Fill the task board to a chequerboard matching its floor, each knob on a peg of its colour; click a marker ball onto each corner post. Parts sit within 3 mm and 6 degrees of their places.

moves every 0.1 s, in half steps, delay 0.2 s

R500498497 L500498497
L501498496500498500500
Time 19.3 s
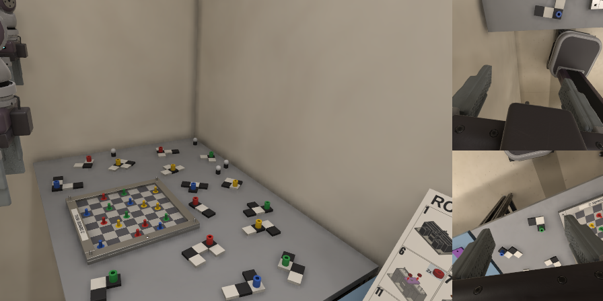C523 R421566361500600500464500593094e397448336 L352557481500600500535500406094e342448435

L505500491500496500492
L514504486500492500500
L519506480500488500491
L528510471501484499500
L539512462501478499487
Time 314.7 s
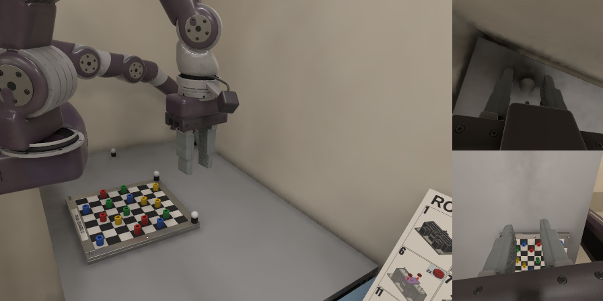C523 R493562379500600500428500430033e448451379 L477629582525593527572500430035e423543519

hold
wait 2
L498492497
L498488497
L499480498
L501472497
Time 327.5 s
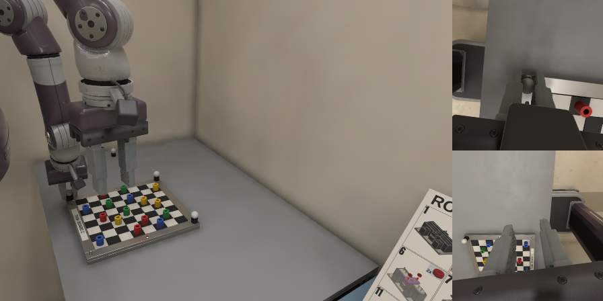C523 R464562359500600500428500431033e418451360 L397625450481593532585500552018e392504433

hold
hold
L498496501
L498494501
L497492499
L497492499
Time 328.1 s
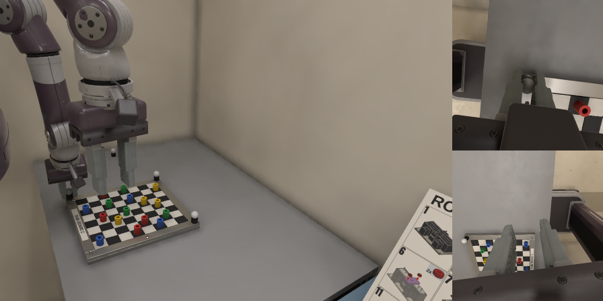C523 R463562359500600500428500431033e418451360 L397624450481593532585500552018e392503433

L498490501
L497490502
L498492501
hold
L498498501
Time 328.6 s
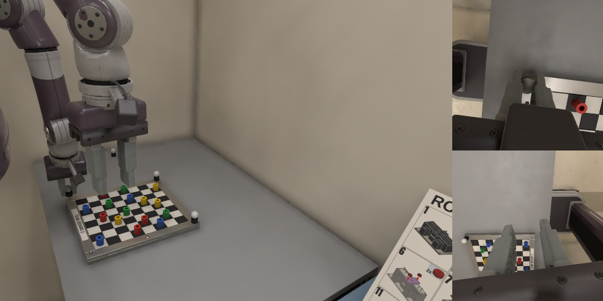C523 R463562359500600500428500431033e418451360 L397621450481593532585500552018e391501433

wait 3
L497502499
L497504499
L497506499
L499506498
L497506499
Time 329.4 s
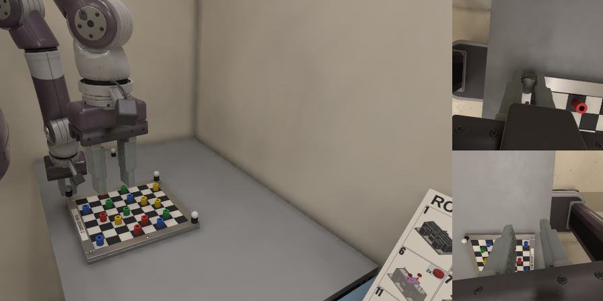C523 R463562359500600500428500431033e418451360 L397622450481593532585500552018e391502433

L496506501
L496508501
L496508501
L496506501
L496506501
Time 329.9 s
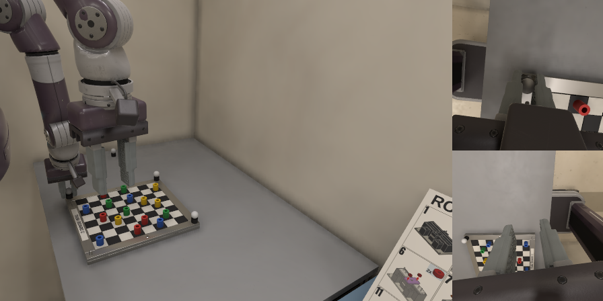C523 R463562359500600500428500431033e418451360 L397624450481593532585500552018e392503433

L496508501
L497510502
L497512502
L497514502
hold
